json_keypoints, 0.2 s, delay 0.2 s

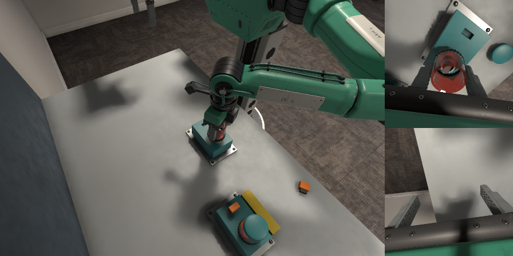R 439 -122 260, 0 0 -100, 0 100 0, 110. L 468 337 101, 0 0 -100, -94 -34 0, 54. Camera 751 578 621, -35 -46 -82, -80 60 1
{"right": {"points": [439.7, -121.6, 380.4, 439.4, -186.8, 260.5, 439.4, -56.8, 260.3]}, "left": {"points": [468.5, 336.6, 221.3, 433.6, 323.8, 101.3, 503.4, 349.3, 101.2]}}

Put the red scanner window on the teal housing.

{"right": {"points": [439.4, -121.7, 380.4, 439.3, -186.9, 260.5, 439.3, -56.9, 260.3]}, "left": {"points": [469.3, 337.6, 216.6, 439.2, 326.3, 96.6, 500.2, 348.6, 96.7]}}
